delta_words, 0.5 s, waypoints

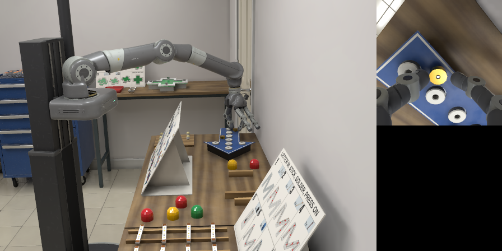R 223 628 2130, 2 100 -2, 65 -3 -76, 29, tips 0 -26 175, 30 123 159, 0 26 178, -30 124 157. Base. Camera 700, -1 28 96, 100 3 0

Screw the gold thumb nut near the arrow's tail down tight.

R left 1 down 4 tipaway 0 close 6t500502501i500502498m500496500r500500500 B500500500
